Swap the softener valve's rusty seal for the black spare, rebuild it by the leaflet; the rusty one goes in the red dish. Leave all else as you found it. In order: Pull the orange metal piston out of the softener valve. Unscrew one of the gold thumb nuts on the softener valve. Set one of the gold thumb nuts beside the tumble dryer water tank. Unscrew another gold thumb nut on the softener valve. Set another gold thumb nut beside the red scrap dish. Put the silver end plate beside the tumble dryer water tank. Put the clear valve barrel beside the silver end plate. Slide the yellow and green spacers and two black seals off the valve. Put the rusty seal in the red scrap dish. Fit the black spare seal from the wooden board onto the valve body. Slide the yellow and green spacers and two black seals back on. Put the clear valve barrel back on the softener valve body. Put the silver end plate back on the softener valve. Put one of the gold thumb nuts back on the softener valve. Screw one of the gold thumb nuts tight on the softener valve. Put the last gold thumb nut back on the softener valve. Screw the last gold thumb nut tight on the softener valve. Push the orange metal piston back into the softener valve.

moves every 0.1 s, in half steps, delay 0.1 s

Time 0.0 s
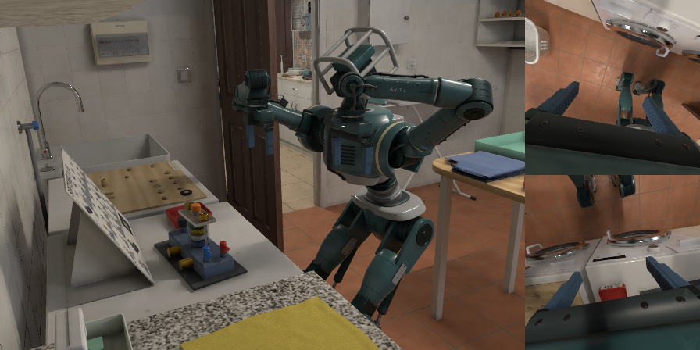C518 R495590603500600500548500412110e482561671 L556589543501600501451500587110e630547537

hold
R500496500 L500496500
R500484500e500484500 L500484500e500484500
R500468500e500466500 L500468500e500466500
R500454500e500456500 L500454500e500456500
R500446500e502452498 L500446500e500454502
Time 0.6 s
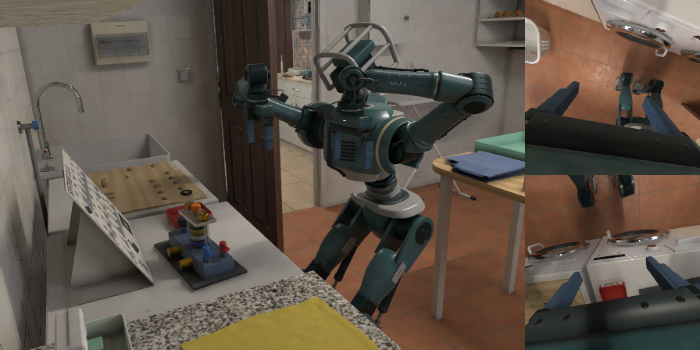C518 R495585603500600500548500412110e482557671 L556584543501600501451500587110e630543537

R500452500e502454498 L500452500e500456502
R502458500e500458500 L500458500e500458502
R500462500e500462500 L500462500e500460500
R500462500e500462500 L500462500e500460500
R500462500e500462500 L500462500e500462500
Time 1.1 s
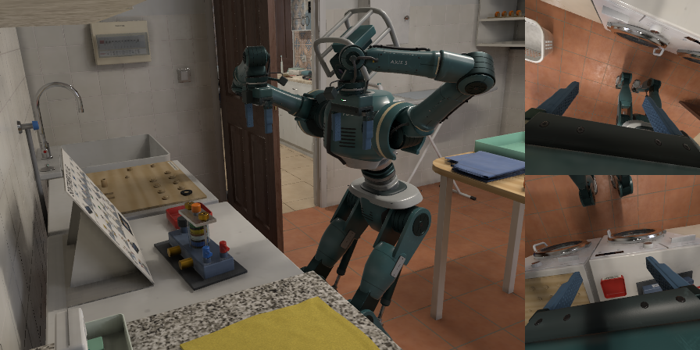C518 R495573603500600500548500412110e483545671 L556571543501600501451500587110e629531538

R500462500e500462500 L500462500e500462500
R500470500e498464502 L500470500e501464496
R500484500e496476501 L500484500e501476496
hold
hold
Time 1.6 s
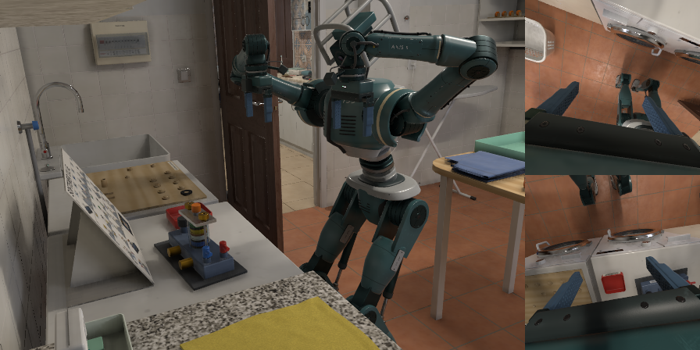C518 R495565603500600500548500412110e482536671 L556564543501600501451500587110e630522537

hold
hold
hold
B502501505
B506504516
B511509531
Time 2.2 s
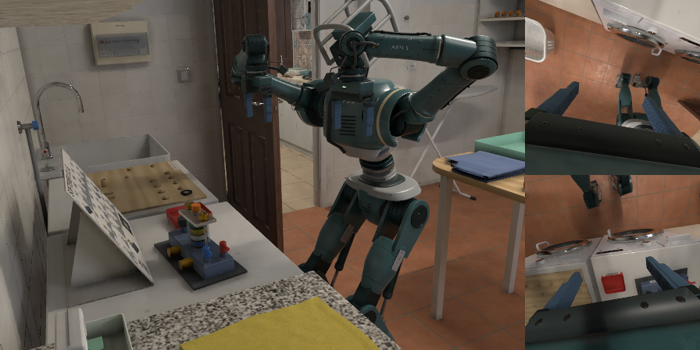C518 R495565602500600500549500413110e482536671 L556564543501600501451500587110e630522537

B516513545
B521516557
B523518565
B525519570
B525520572
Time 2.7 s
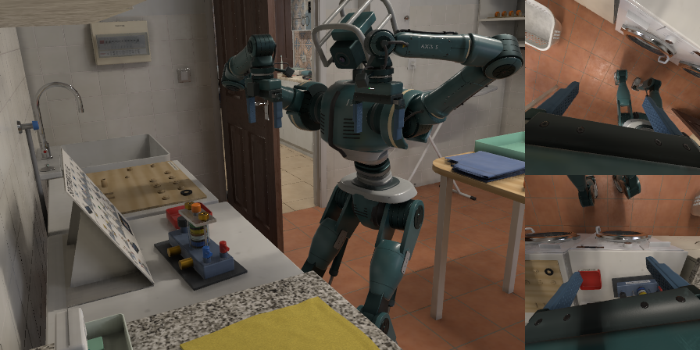C518 R501565576500600500563500423110e476536641 L571564528501600501436500577110e645522536

B525520571
B523519567
B521516559
B517513549
B513510536
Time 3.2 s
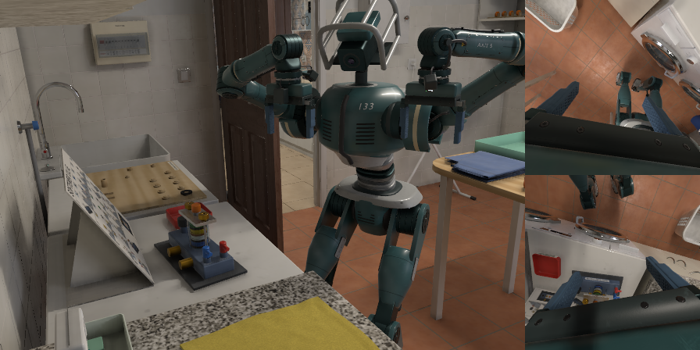C518 R517565540500600500581500441110e476536597 L598564512500600501418500558110e667522538

B508506521
hold
hold
hold
hold
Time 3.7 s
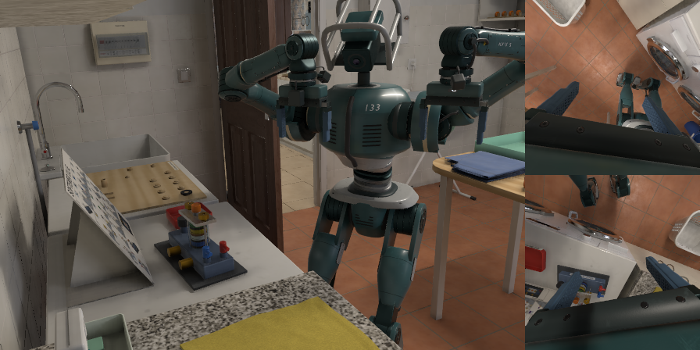C518 R523565531500600500585500447110e479536585 L605564509500600501415500552110e673522540

hold
hold
hold
R475512495500518500460e491490514
R446524486500538500460e483478531
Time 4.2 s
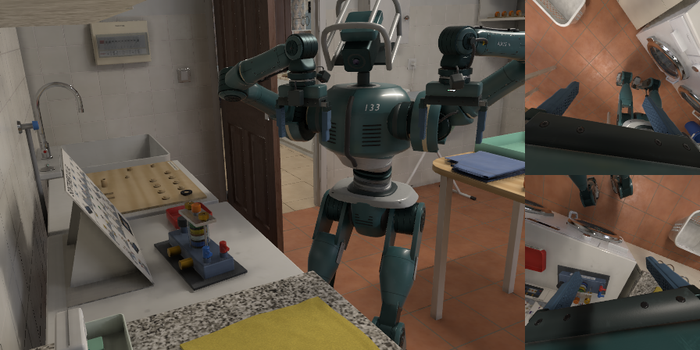C518 R523566531500600500584500446110e478536585 L605564509500600501415500552110e673522540

R420532483500558500460e476484536
R406536480500576500500e471502529
R398540478500588500460e471514522
R396542478500594500460e473518519
R398544478500596502460e479518514
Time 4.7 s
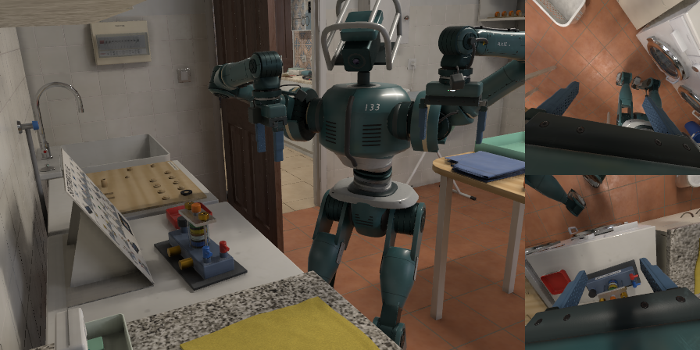C518 R500575526500600500532500405086e472534592 L605564509500600501415500552110e673522540

R400546478500598502460e484520509
R400546478500598500465e487520503
R398544478500596502500
R398544478500590502500
R402544479498582502500
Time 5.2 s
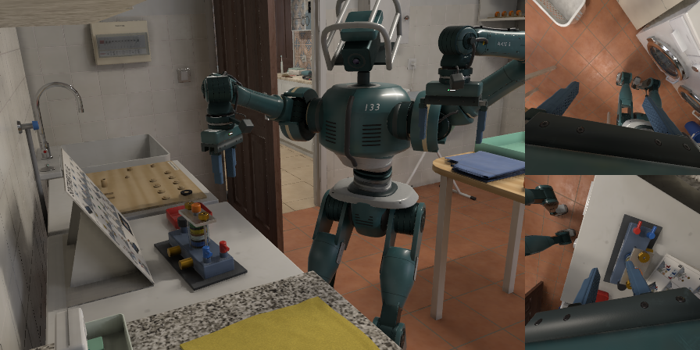C518 R472587519500600501445501417041e468540594 L605564509500600501415500552110e673522540

R422542483500564502500
R445536488500542502500
R473520494500522502500
hold
R500500500
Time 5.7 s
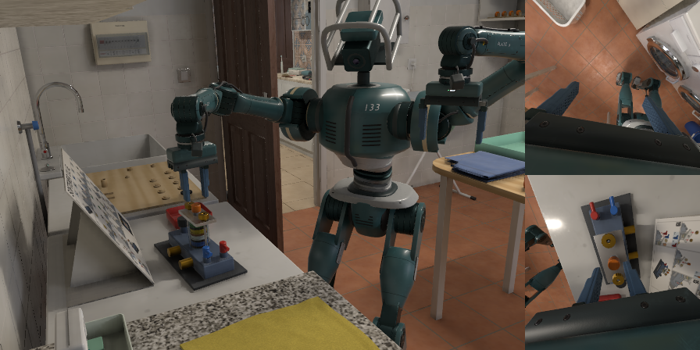C518 R457596516500600501414500449037e468547590 L605564509500600501415500552110e673522540

hold
R500504500
R498520500498498500500
R498538500
R498542500
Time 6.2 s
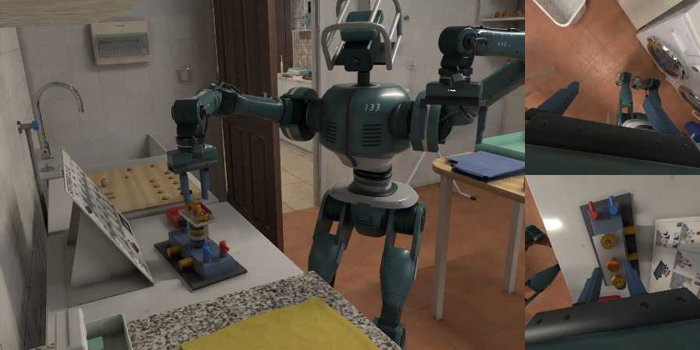C518 R457599516499600500415499448037e467547590 L605564509500600501415500552110e673522540

R498532500500500500476
R500516500
R500506500
hold
hold
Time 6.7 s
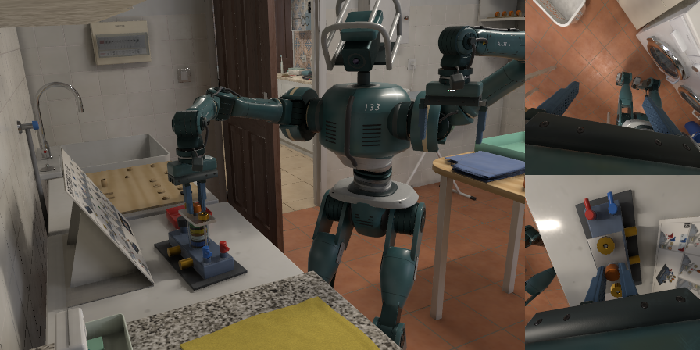C518 R456605516499600500415499448022e466550590 L605564509500600501415500552110e673522540

hold
R502498500
R502488500
R502474500
R502446502
R502436502
R501432504
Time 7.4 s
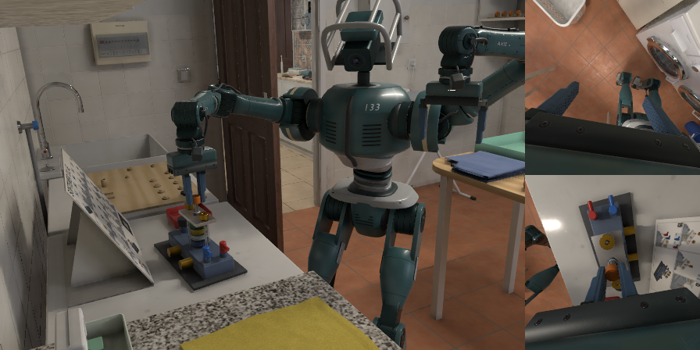C518 R456597516499600499415499448021e467548590 L605564509500600501415500552110e673522540

R501436513
R504456538
R508486565
R512516586e449490593
R516538598e449502602
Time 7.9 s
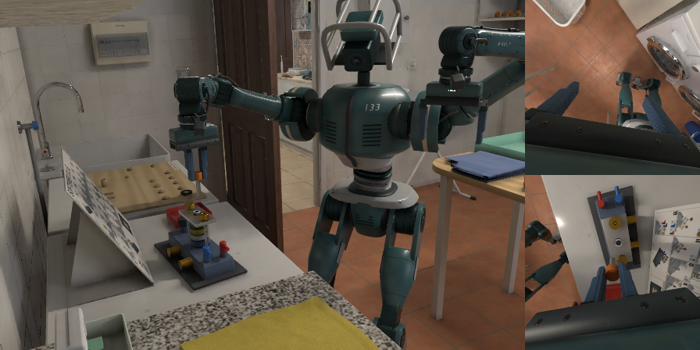C518 R458587526499600499415499447021e464542598 L605564509500600501415500552110e673522540

R515558601e454516601
R514572597
R513584591
R513590583
R510594570
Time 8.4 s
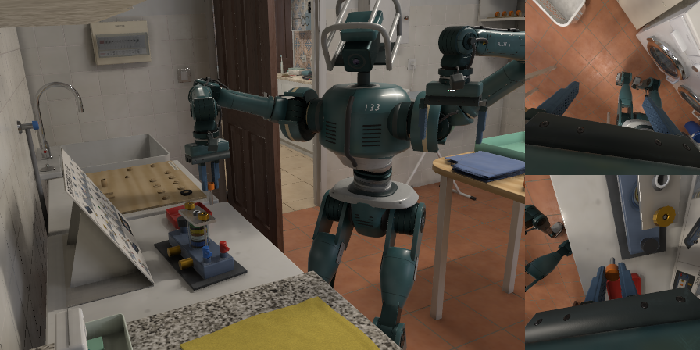C518 R462605552499600499415499448021e452546625 L605564509500600501415500552110e673522540

R507592553
R505576532
R503558513e497514503
R502540502
R502528500
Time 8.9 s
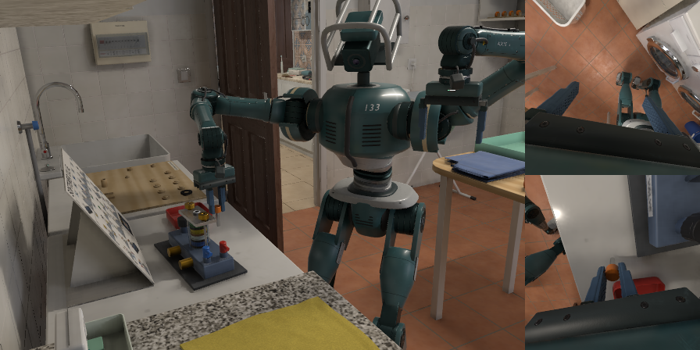C518 R463625561499600500415499448021e449555634 L605564509500600501415500552110e673522540

R502516500
hold
hold
R500502500500500498515
hold
hold
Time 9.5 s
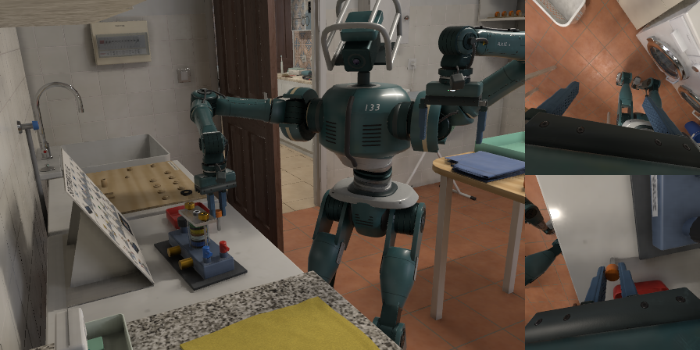C518 R463628562500600500415500448025e449556634 L605564509500600501415500552110e673522540

hold
R500496500
R498472500
R498444498500508500504
R501432488500544500500
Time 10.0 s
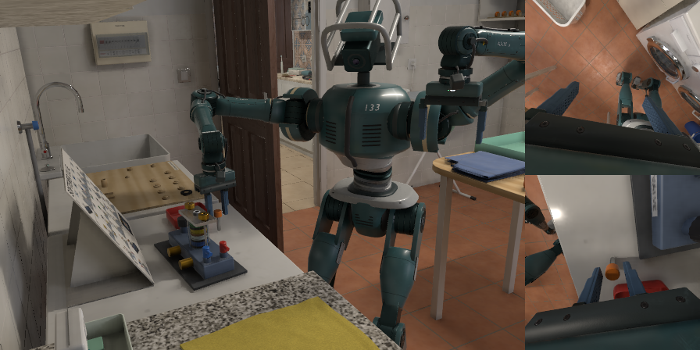C518 R463626561500600500415500448036e449556634 L605564509500600501415500552110e673522540

R503430476500584500500e508466481
R502438464500604500500e511462466
R500448453502610500500e514464456
R500460445502610500500
R500468443500610500500
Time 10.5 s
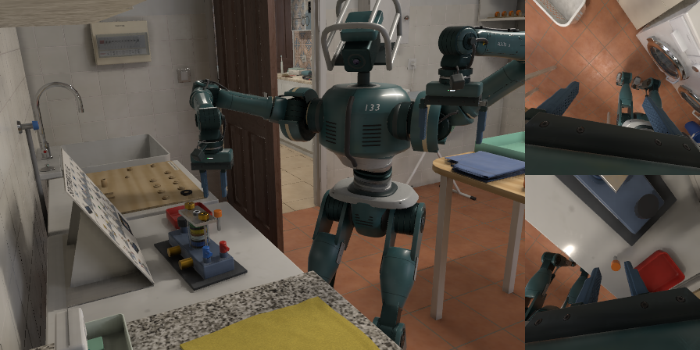C518 R463609553500600500402500519040e452547628 L605564509500600501415500552110e673522540

R498474442500610500500
R498478442500612500500e524472446
R498482444500612500500e526474446
R496484444500610502500
R496488442500610502500
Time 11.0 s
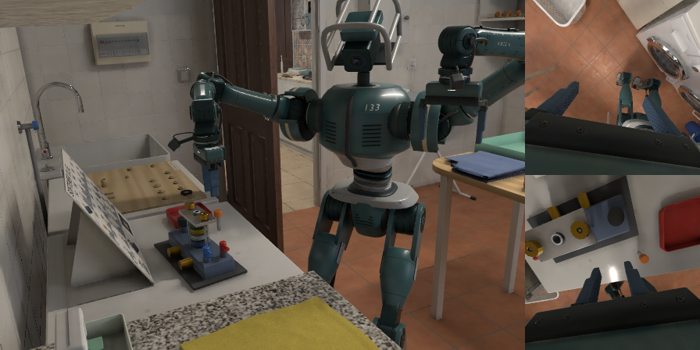C518 R462601538501600500467500594040e457541613 L605564509500600501415500552110e673522540

R497488440500610500500
R497488436500610500500
R498492432500610500500
R499496428500610502500
R499498430500608502500
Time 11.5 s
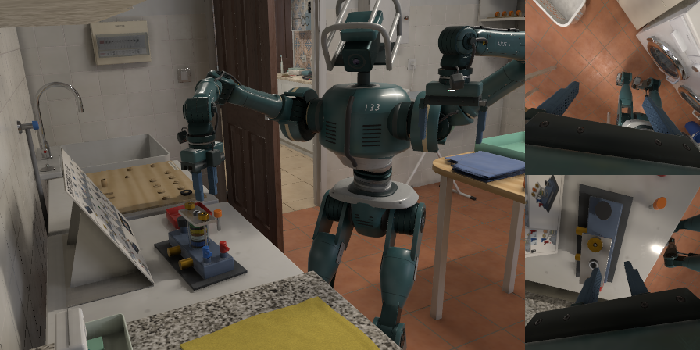C518 R461598521501600501564499576040e467539596 L605564509500600501415500552110e673522540

R499504438498592500500
R501508449498568500500
R500508471500538502500
hold
R498500500
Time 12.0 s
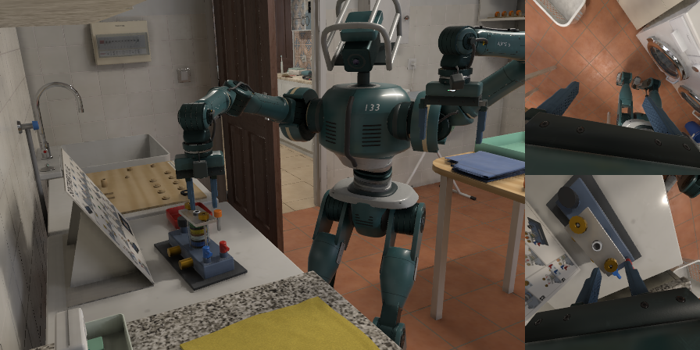C518 R461599507501600500599499514040e478545580 L605564509500600501415500552110e673522540

hold
R498502500
R498516500
R498532502
R498532502
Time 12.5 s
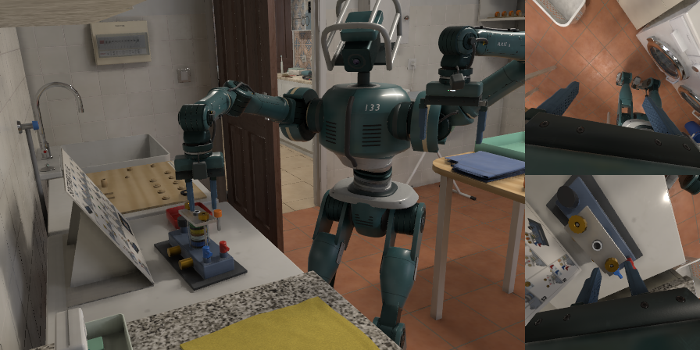C518 R461601507500600500599500513040e478546580 L605564509500600501415500552110e673522540

R498522500498500500475
R498512500
hold
hold
hold
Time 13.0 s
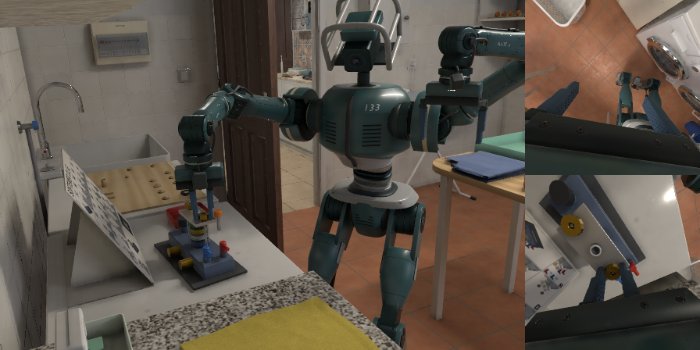C518 R460606507500600499599500513024e476547581 L605564509500600501415500552110e673522540

hold
R500500500500492500500
R500500500500452500490
R500500500500406500500
R500500500500386500500
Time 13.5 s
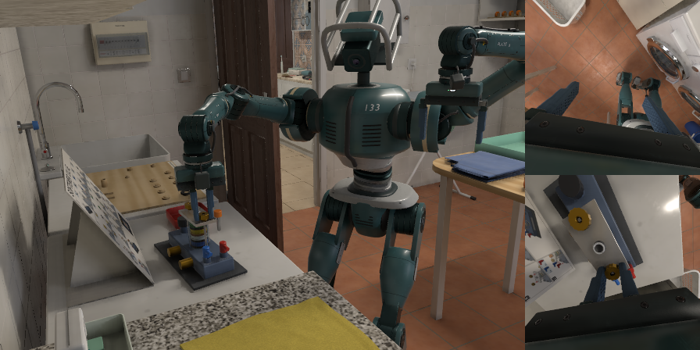C518 R460606507501600499593500537023e476548581 L605564509500600501415500552110e673522540

R500500500500382500500
R500500500500382500500e500502498
R500500500500382502500
R500500500500382502500
R500500500500382500500
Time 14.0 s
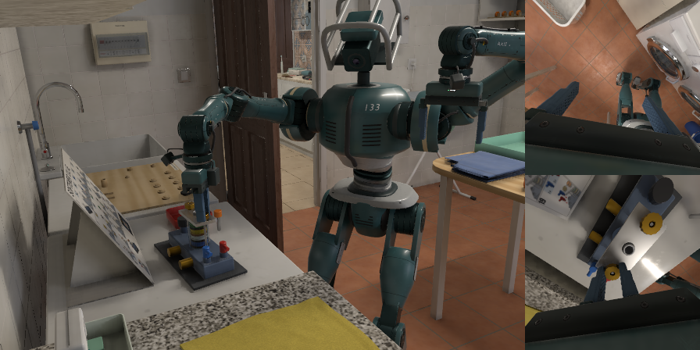C518 R460606506500600500508500600023e476549580 L605564509500600501415500552110e673522540

R500500500500382500500
R500500500500382500500
R500500500500382500500
R500500502498384500500
R498500502498384500500
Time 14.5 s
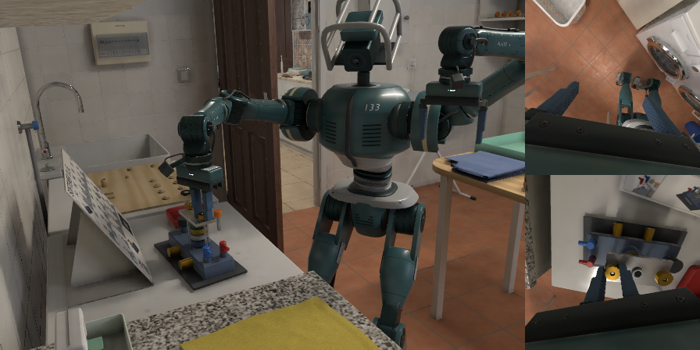C518 R461606506500600500415500552023e475551580 L605564509500600501415500552110e673522540

R498500502500382500500
R498500500500382500500
R498500500500382500500
R498500502498382500500
R498500502498382500500e495500503
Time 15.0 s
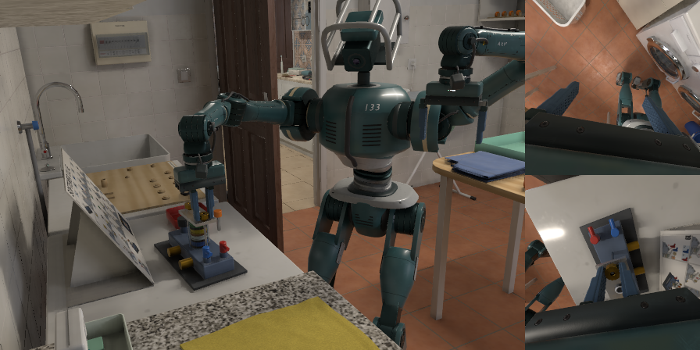C518 R462606506500600500415500447023e475553580 L605564509500600501415500552110e673522540

R498500502500384500500
R498500502500384500500
R498500502500382500500
R498500502500382502500
R498500502500382502500
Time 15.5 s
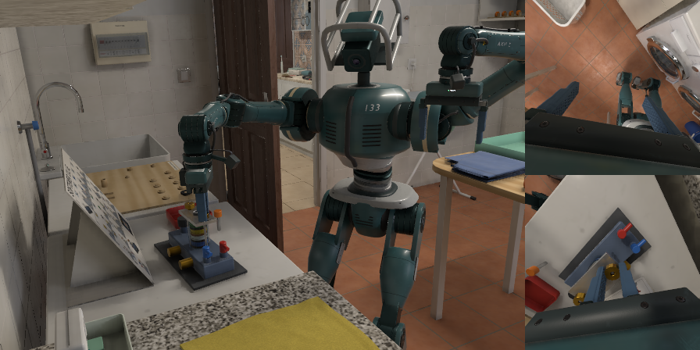C518 R462606507500600500509500400023e474554581 L605564509500600501415500552110e673522540

R498500502500382500500
R496500501500382500500
R496500499498390500500
R498500500498432500500
R498500500500476500500
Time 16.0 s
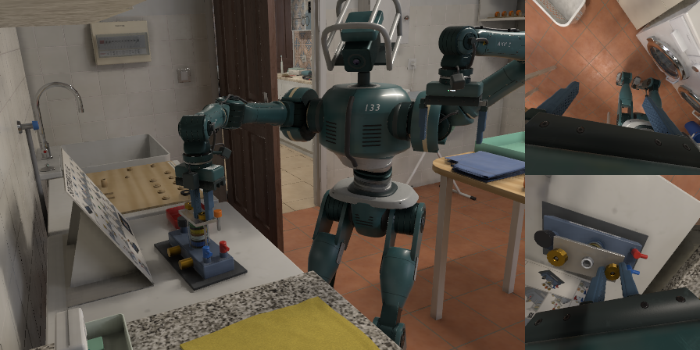C518 R461606507500600500590500457023e474555581 L606564509500600501415500552110e673522540

hold
hold
R498502500500552500514e502492502
R498502500500602500510
R500500498500618500500
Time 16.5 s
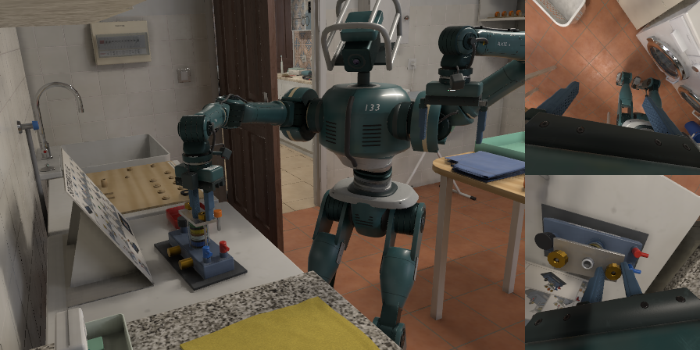C518 R460606508500600500579500439034e474555581 L605564509500600501415500552110e673522540

R500498498500618500500
R500498500500620500500
R502500500500620500500
R502500500500618500500
R500500500500620500500
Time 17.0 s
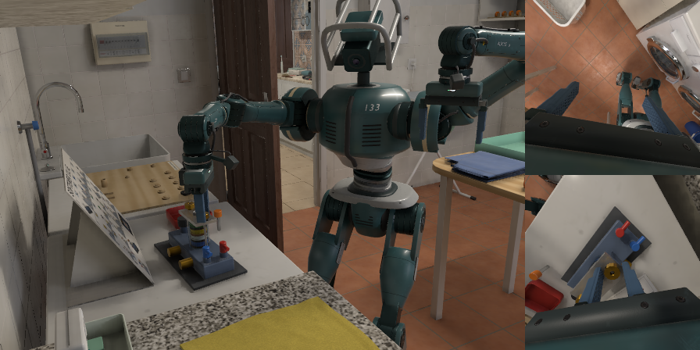C518 R461606507500600500480500402033e474554580 L605564509500600501415500552110e673522540

R500500500500620500500
R500500500500620500500
R500500502500618500500e502488502
R500500502500618500500
R500498500500620500500
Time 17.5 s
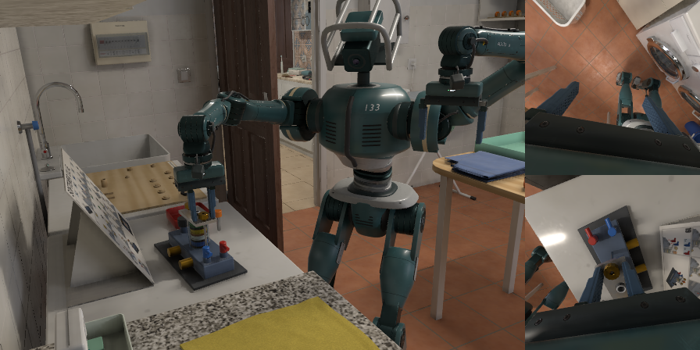C518 R461606507500600500403500475033e474553581 L605564509500600501415500552110e673522540

R500500498500620500500
R500500500500620500500
R500500500500618500500
R498500500500618500500
R498500500500620500500
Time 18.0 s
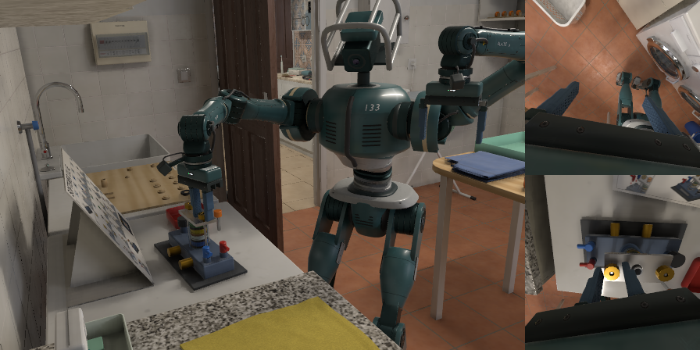C518 R461606506500600500435500576033e475551581 L605564509500600501415500552110e673522540

R500500500500620500500
R500500500500620500500
R500500500500620500500e506488499
R500500500500620500500
R502500500500618500500
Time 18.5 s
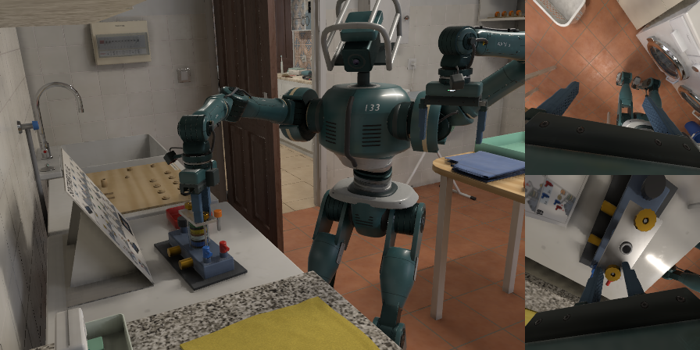C518 R460606506500600500542500591033e476549581 L605564509500600501415500552110e673522540

R502500500500602498483
R500500500500520498500
R500500500500430500500
R498500500500388500500
R498500500500380500500
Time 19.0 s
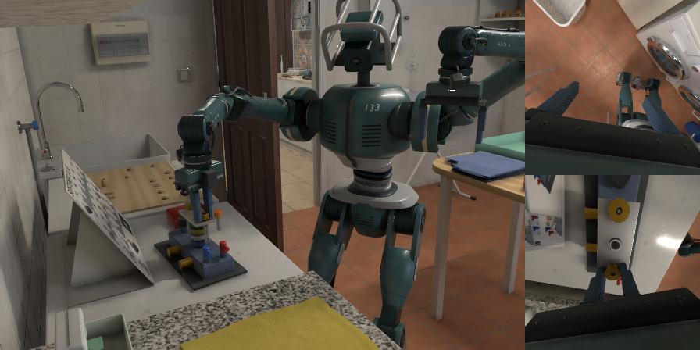C518 R460606507501600500556500583025e476549580 L605564509500600501415500552110e673522540

R500500500500380502500
R500500500498380502500
R500500500498380500500
R500500500500380500500
R500500502500382500500
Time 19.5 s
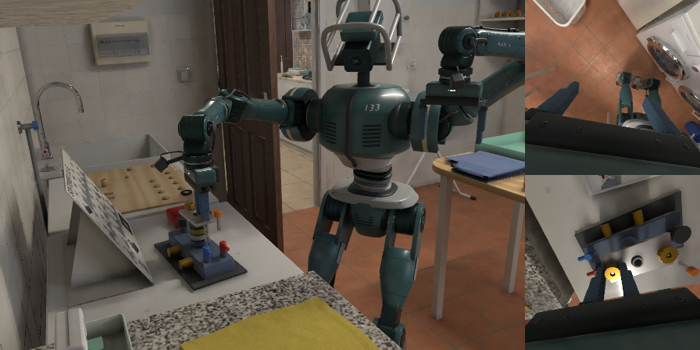C518 R461606506500600500450500586024e475551581 L605564509500600501415500552110e673522540

R500500502500382500500e498500502
R500500502500380500500
R500500502500380500500
R498500502500380500500
R497500503500382500500
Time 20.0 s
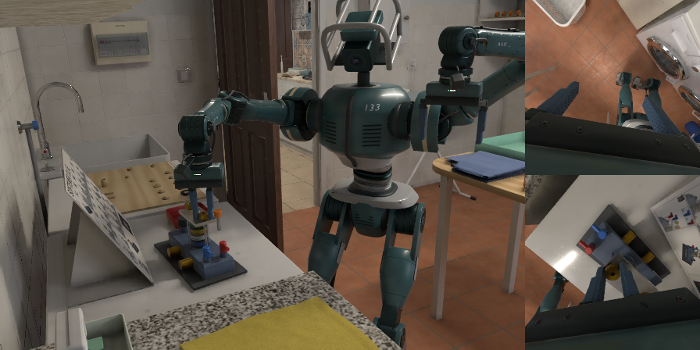C518 R462606506500600500400500492024e475552581 L605564509500600501415500552110e673522540

R497500503500382500500
R498500502500380500500
R498500502500380502500
R496500501500382502500
R496500501500382500500
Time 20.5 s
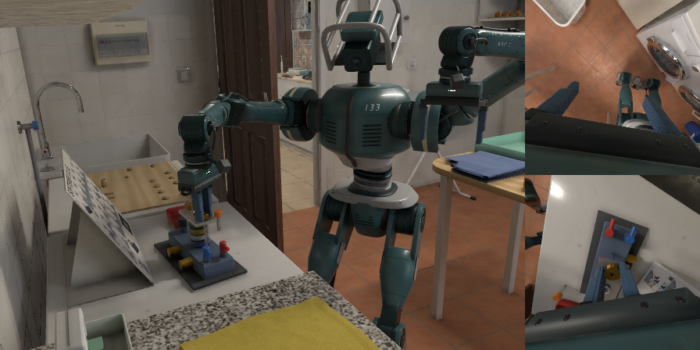C518 R462606507500600500464500407024e474554581 L605564509500600501415500552110e673522540

R496500501500380500500
R496500501500380502500
R496500501498380502500e498494502
R496500499500382500500
R496500499500390500500
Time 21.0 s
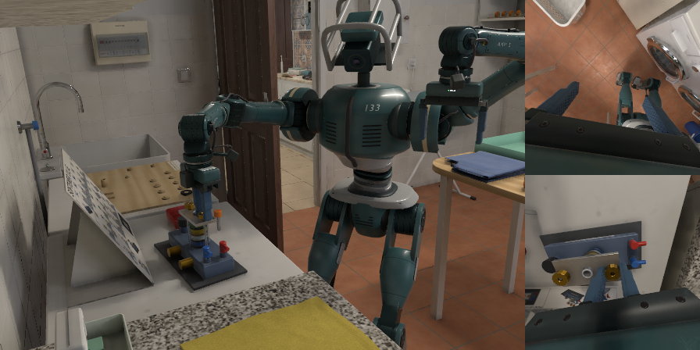C518 R461606508501600500568499427024e474554581 L606564509500600501415500552110e673522540

R496500499500430502500
hold
R496500499498496500500
hold
hold
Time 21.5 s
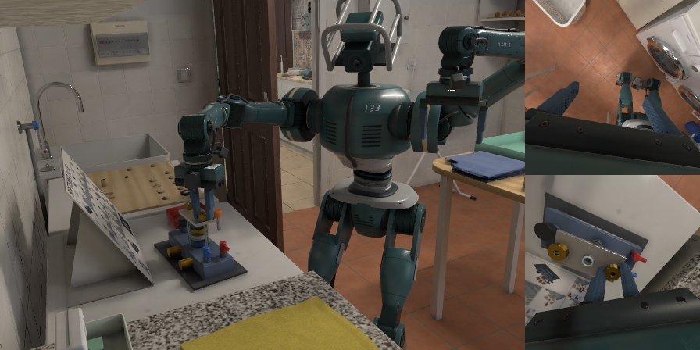C518 R461606507501600500592499462024e474555581 L606564509500600501415500552110e673522540

R498500500500552500515
R498500500500602500509
R498498500500620500500
R500498500500620500500
R502500500500620500500
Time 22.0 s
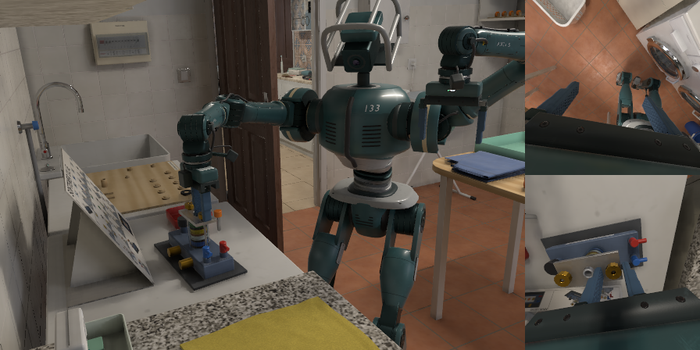C518 R461605508500600500546499411033e474554581 L605564509500600501415500552110e673522540

R500502500500618500500
R498500500500618500500
R500500500500620500500
R500500500500620500500
R500500500500620500500e502490500
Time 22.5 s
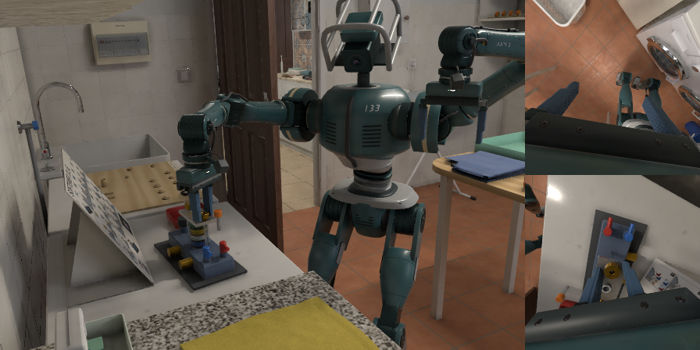C518 R461606507500600500440500420033e474554581 L605564509500600501415500552110e673522540

R500500498500620500500
R502500498500618500500
R502500500500618500500
R500498500500620500500
R498500500500620500500
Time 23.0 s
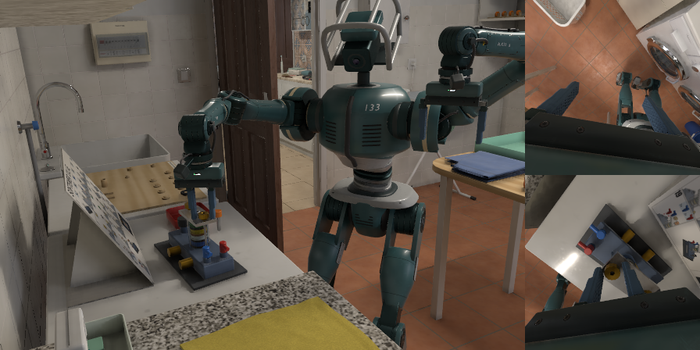C518 R461605506500600500402500520033e475552581 L605564509500600501415500552110e673522540

R500500500500618500500
R500500500500620500500
R500500500500620500500e506488501
R500502500500620500500
R500500500500620500500
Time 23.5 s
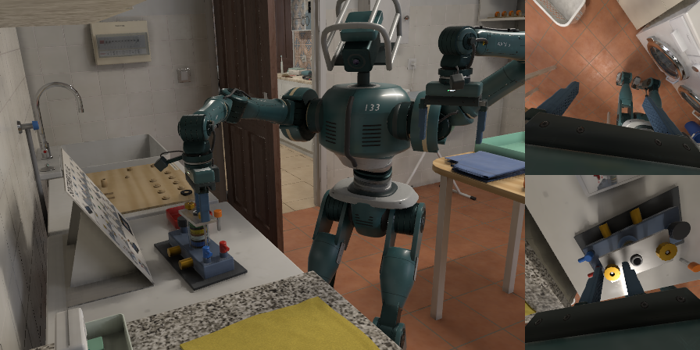C518 R460606506500600500475500597033e475550580 L605564509500600501415500552110e673522540

R500500500500618500500
R500500500500618500500
R500500500500620500500
R500500500500604500483
R500498500500520500500
